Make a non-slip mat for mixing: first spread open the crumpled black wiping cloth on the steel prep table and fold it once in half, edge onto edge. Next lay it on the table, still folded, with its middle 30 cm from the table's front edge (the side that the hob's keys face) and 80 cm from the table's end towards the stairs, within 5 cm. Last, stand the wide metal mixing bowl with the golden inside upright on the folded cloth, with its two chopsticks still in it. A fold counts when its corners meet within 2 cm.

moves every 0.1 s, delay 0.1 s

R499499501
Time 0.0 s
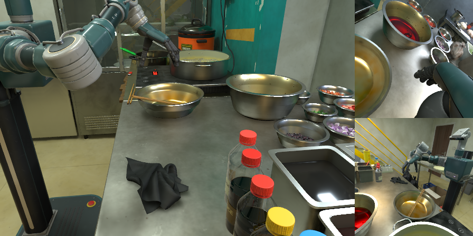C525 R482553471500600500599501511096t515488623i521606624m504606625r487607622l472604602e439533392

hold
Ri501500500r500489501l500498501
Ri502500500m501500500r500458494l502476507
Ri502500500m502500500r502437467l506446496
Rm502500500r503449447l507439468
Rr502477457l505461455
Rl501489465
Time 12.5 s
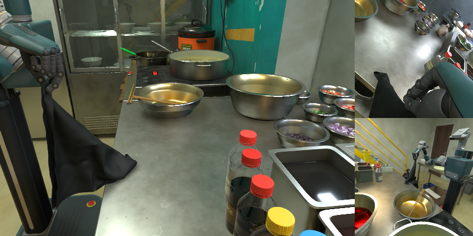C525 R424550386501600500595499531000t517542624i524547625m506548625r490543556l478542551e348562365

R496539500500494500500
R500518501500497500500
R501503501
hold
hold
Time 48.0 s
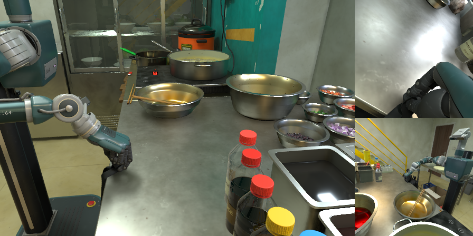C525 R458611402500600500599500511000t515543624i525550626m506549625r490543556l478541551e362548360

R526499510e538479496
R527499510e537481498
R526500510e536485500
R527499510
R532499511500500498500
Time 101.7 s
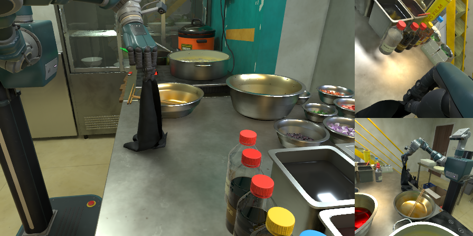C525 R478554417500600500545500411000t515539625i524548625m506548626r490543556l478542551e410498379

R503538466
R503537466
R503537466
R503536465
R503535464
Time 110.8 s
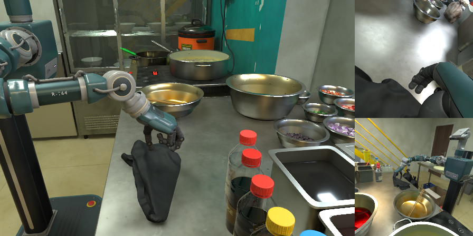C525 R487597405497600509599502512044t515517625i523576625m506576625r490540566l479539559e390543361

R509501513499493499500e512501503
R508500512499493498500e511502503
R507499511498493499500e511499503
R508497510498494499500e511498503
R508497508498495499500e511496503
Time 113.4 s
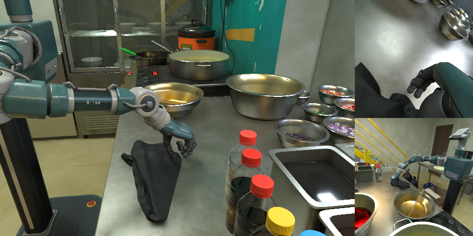C525 R498611414500600500593500537018t516533623i523567625m506566624r490540564l479539558e405543366

hold
Rt500501501i500497500m500497500
Rt500503501i500495500m500495500
Rt500504500i500495500m500495500
Rt500505500i500494500m500495500
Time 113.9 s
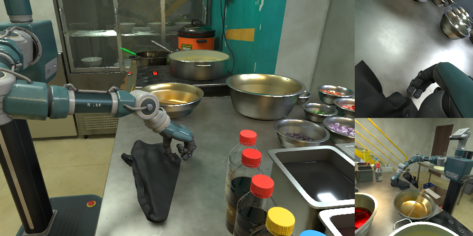C525 R498612414500600500593500537022t515528625i523565626m506565625r490540566l478539560e406543366

Rt500505500i500494500m500495500
Rt500504500i500494500m500495500
Rt500505500i500494500m500495500
Rt500505500i500494500m500495500
Rt500505500i500494500m500495500
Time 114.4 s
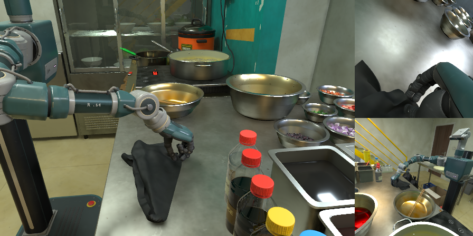C525 R498612414500600500593500537005t515536625i523555626m506557625r490540566l478539560e406543366

Rt500505500i500494499m500495500
Rt500505500i500493499m500495500
Rt500506500m500494500
Rt500503499m500493499
Rt501512496i498494498m499494497l501500499
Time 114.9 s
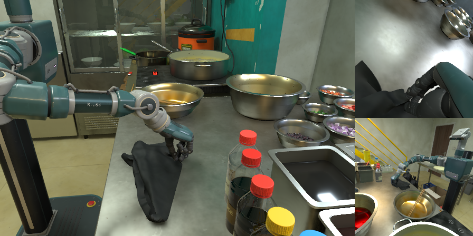C525 R498612414500600500593500537000t515538626i525551626m507552627r490540566l478539560e406543366

Rt503528488i495487495m498487492r500500497l501500497
R498501501t505541479i493481491m497482488
Rt507543476i493479489m498481487r500500497l501500497
Ri494479489r500500497l501500497
hold
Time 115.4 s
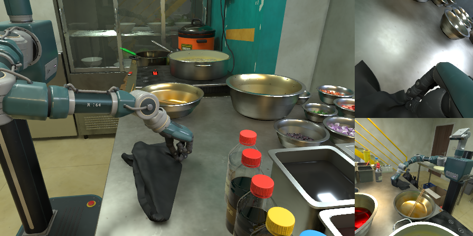C525 R498612414500600500593500537000t515542625i525550626m507550626r490540563l479539556e406543366

Rr500500497l500500498
Rr500500497l500500498
Ri492478489l500500498
Rr500501497l500501498
hold
Rl500501499
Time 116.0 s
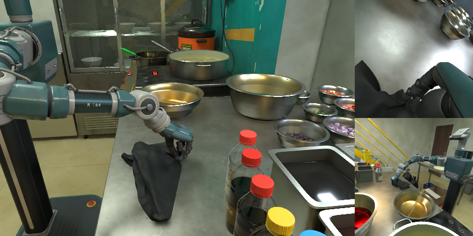C525 R498612414500600500593500537000t515542625i525551626m507550625r490540558l479540552e406543366

R499496496r500501499l500501499
R499486485
R499477475r499502499l500501499
R498472471
R498473472
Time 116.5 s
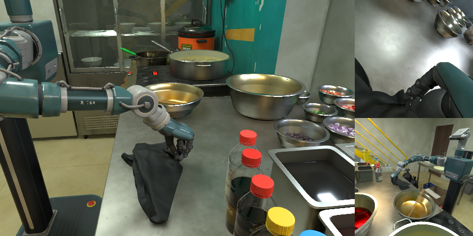C525 R498606407500600500593500537000t515542625i525551626m507550625r490542556l478542551e403542365

R499473472
R499478477
R499487488m498486491
hold
Rt506537478
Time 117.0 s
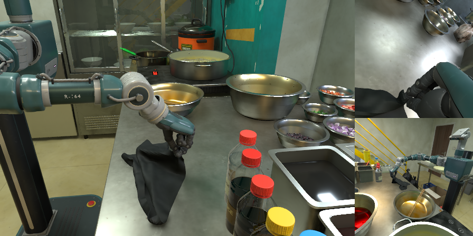C525 R497596396500600500593500537000t515545624i525551626m506545623r490543556l478542551e397540362

hold
hold
hold
R503485495
R507470489
R509461485
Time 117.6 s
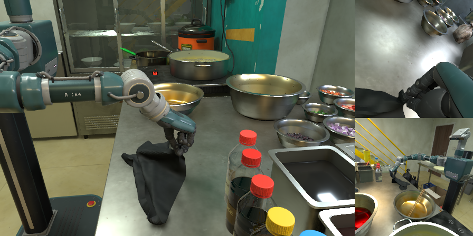C525 R499591394500600500593500537000t515545624i525551626m506545623r490543556l478542551e398539363

R510463486
R517468491500502499500e516494505
R525477498500503498500e522495508
R530493507500504497500e524499509
R531507514501505496500e524502510
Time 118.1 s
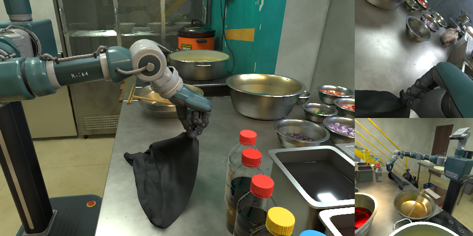C525 R508578390502600500594498534000t515545624i525551626m506545623r490543556l478542551e403537365

R531515518501505495500
R531516518501505495500
R530518518501506496500
R530518519501506495500
R530518519501505495500
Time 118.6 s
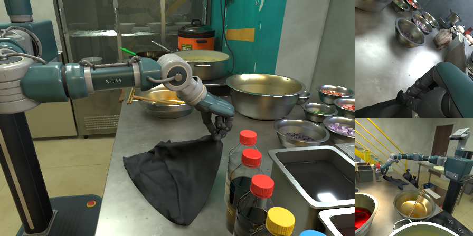C525 R525586398509600502596491525000t515545624i525551626m506545623r490543556l478542551e416539371

R530517519501505495500
R530517519501505495500
R528516518501505495500
R518510512
R506503505
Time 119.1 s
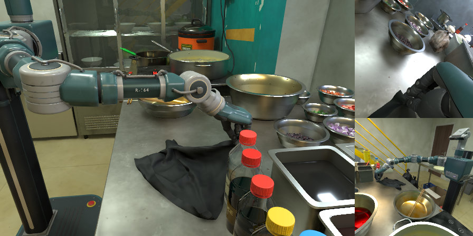C525 R541595407516599503597484517000t515545624i525551626m506545623r490543556l478542551e428544381

Re501497501
hold
hold
hold
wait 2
R502503511500501498500
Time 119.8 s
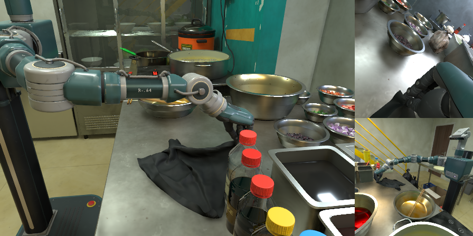C525 R541595408517599503597483517000t515545624i525551626m506545623r490543556l478542551e430543382

R505508522500501496500
R506512528501500496500
R507513526501500496500
R508515523501500496500
R509516522500500497500
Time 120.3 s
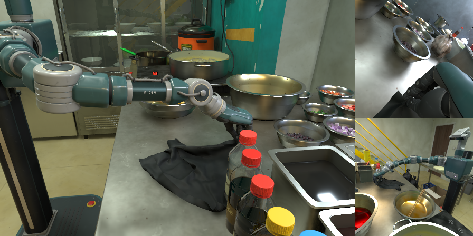C525 R545601418522597504596477516000t515545624i525551626m506545623r490543556l478542551e434547386

R510515519500500497500
R509515517
R508514514500500498500
R507512513500500498500
R505507509
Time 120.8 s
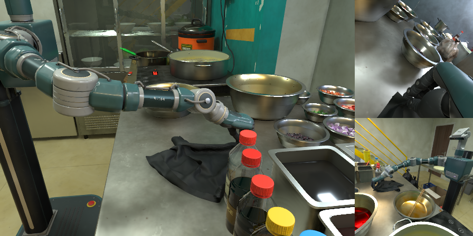C525 R550608426526597504595474516000t515545624i525551626m506545623r490543556l478542551e438551392

hold
hold
hold
hold
R498499501
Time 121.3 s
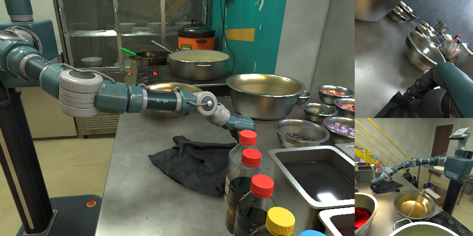C525 R552610428527596504595473516000t515545624i525551626m506545623r490543556l478542551e439552395

R500498495500503500500
R503496484500508500500
R506496476500511500500
R506497472500513500500e501498502
R504499474500513499500e503498502
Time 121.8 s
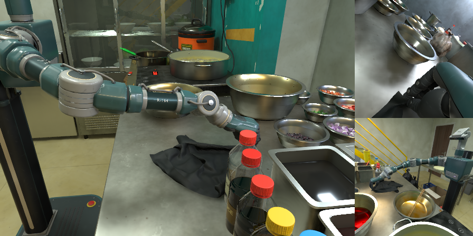C525 R554609420527596501596473505000t515545624i525551626m506545623r490543556l478542551e439552395

R502500475500512499500
R500502476500512500500
R499503475500512500500
R499502482500509500500
R498501491
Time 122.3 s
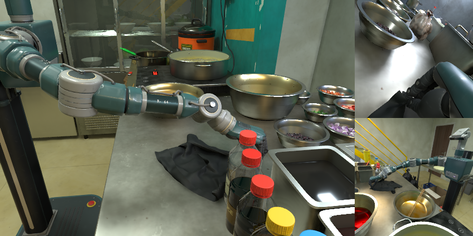C525 R555610407527596496595472484000t515545624i525551626m506545623r490543556l478542551e439552394

hold
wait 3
R499500501
R499501501t506536478i492479489m498487491
Rt504523487i495488494m499496496r500500502l500499501
Rt501498498i499508501m501514502r500499503l501498505
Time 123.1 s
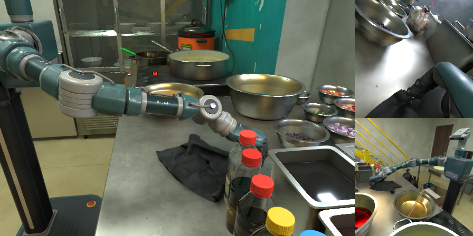C525 R555611405527596495595473483000t515545624i525551626m506545623r490543556l478542551e439552395

Rt500478501i500520500m501522502r500498508l500499506
R498499501t500471502i500521499m501520502r500499505l501499507
Rt499474502i499517498m501517502
Rt500490500i499506499r500500502l501499503
Rt500495500i499500500
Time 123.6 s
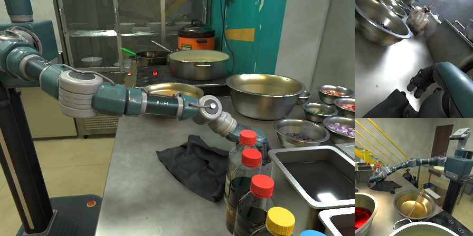C525 R555611405527596495595473483032t515523624i525573625m506568624r490541563l478540559e439552395

Rr500500502
Rt500497500r500500502
hold
hold
R496484502500499502500t501497501
R492468504500498504500
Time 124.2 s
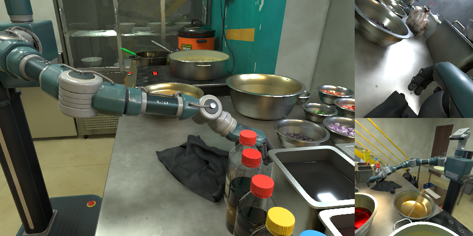C525 R555611405527596495595473483037t515520624i524573625m507573625r490541566l479539560e439552395

R484458506500497505500t500500501
R473464508500495506500i500501500m500501500
R461475510501494506500e478484473
R452485512501493506500
R446492513500493507500
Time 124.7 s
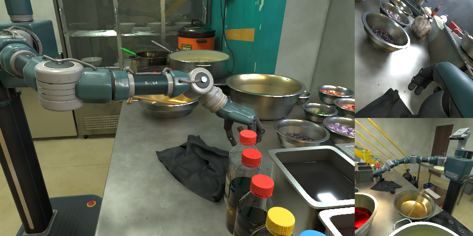C525 R540594410517599498598483491039t515519625i524574625m507574625r490541566l479539560e430543382

R444495514500493507500m500501500
R444496514500493506500
R444496514500493506500i500501500
R445496514500493506500
R445496514501493507500t500499500m500501500
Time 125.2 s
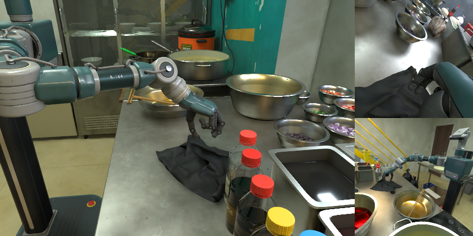C525 R515592416509600498600491502040t515519625i524574625m507575625r490541566l479539560e417541372

R445496514501493507500
R448496513500494506500
R466497509500496504500
R486499504
hold
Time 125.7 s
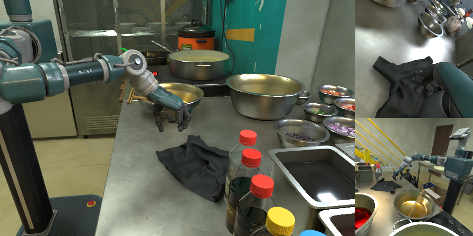C525 R492590421501600499599499511042t515518625i524575625m507575626r490541566l479539560e404539365

hold
hold
hold
R501511500500495500500t500505500i500495500m500495500
R503523499500491500500t500510498i500496500m500495499r500500499l500500499e501501500
R504530499500488500500t500503500i500498500m500498500r500499500
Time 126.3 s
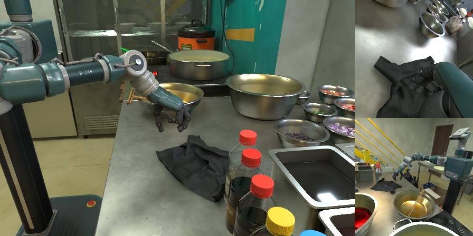C525 R493593421500600500599500515037t515521625i524572625m507573626r490541566l479539560e404540365

R504528499500489499500t500505500i500495500m500495500
R502527500500493500500
R501525500500497500500t500504500i500495500m500495500l500500501
R500523501t501510498i499495499m499495499r500501499l501500500
R499521500t501516495i499493498m499493497l501500499
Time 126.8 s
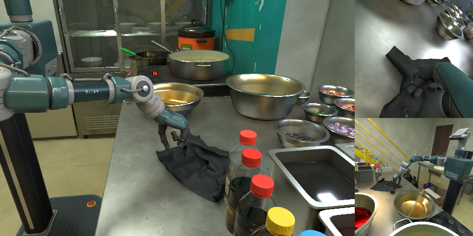C525 R495606420499600500596501528024t515527625i524567625m507567625r490540566l478539559e405542366

R497514500t501510497i499496499m500496498
R496505500t499496500i500502500m500502500l500501500
R495501500t499484503i501509501m500509502r500500501l500500501
R495501500t499487503i501507502m500506502
R495501500t500488501i501511501m500508501
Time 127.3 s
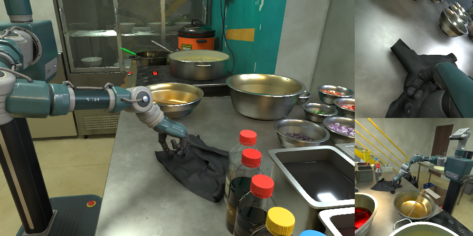C525 R494612420500600500596500528017t515533623i523564624m506565624r490541565l479539559e405543366

R495501500t500495501i501508502m500502501
R495502500t500490500i501513501m500507500
R496502499t500495501i501509501m500502500
R495502499t500490500i500513500m500507500
R495502499t500498500i500508500m500502500
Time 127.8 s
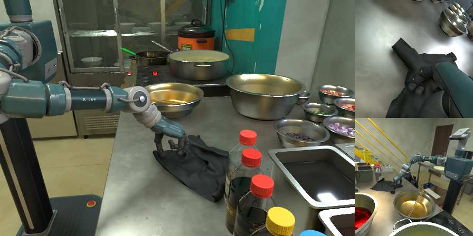C525 R492612420501600500596499528041t515519624i524575626m506574625r490540566l479539560e404543365

R495502499t500493500i500512500m500507500
R495502500t500496500i500507500m500503500
R495502500t500491500i500510499m500507500
R495502500i500506499m500503500
R495502499t500489499i500509499m500506500
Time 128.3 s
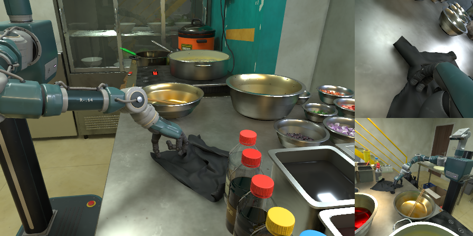C525 R491612419501600500596499528057t515512624i524586625m506581625r490540566l479539560e402543365

R495502499t500492499i500505500m500503500
R495501499t501489499i500507500m500506500
R495501499
R495501500t501492500i500506500m500506500
R495501500t500497501i500505500m500505500
